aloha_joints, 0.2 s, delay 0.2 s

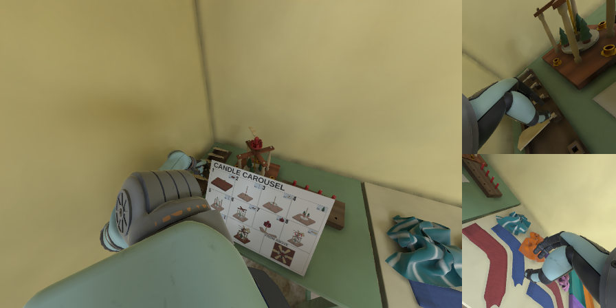R joints 29 83 -13 95 118 -76 -2, 482 -417 334, 9 -3 -100, 80 59 6, 32, tips 13 17 104, 20 61 105, 6 62 105. L joints -34 25 46 107 74 -70 17, 169 593 79, 10 -14 -98, -81 -59 0, 5, tips 13 -27 104, 13 -52 105, 5 -36 62. Torso joints 340. Base. Head 61 41. Camera 52 74 678, 34 66 -67, 87 -48 -3
[-0.588, 0.441, 0.795, 1.860, 1.290, -1.220, 0.304, 0.06, 0.013, -0.027, 0.104, 0.013, -0.052, 0.105, 0.005, -0.036, 0.062, 0.508, 1.441, -0.222, 1.665, 2.065, -1.322, -0.031, 0.40, 0.013, 0.017, 0.104, 0.020, 0.061, 0.105, 0.006, 0.062, 0.105, 0.340, 0.000, 0.000, 0.000, 1.066, 0.718]

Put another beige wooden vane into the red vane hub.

[-0.556, 0.406, 0.791, 1.813, 1.264, -1.198, 0.242, 0.07, 0.013, -0.027, 0.104, 0.014, -0.051, 0.105, 0.005, -0.036, 0.062, 0.507, 1.440, -0.223, 1.665, 2.063, -1.321, -0.032, 0.40, 0.013, 0.017, 0.104, 0.020, 0.061, 0.105, 0.006, 0.062, 0.105, 0.341, 0.000, 0.000, 0.000, 1.065, 0.718]
